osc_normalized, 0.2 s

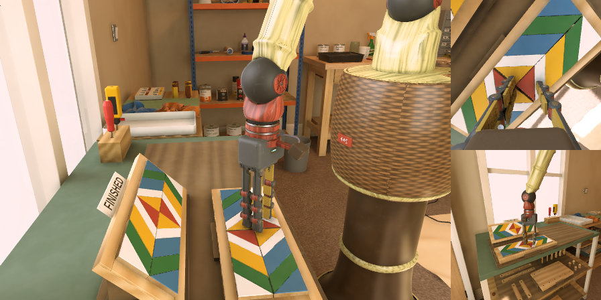R 570 210 61, 0 0 -100, -86 -51 0, 40. Base. Camera 837 759 445, -31 -88 -37, -94 34 -1

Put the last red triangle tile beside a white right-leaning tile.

[-0.006, 0.001, 0.061, -0.002, 0.003, 0.001, 0.39, 0.000, 0.000, 0.000]
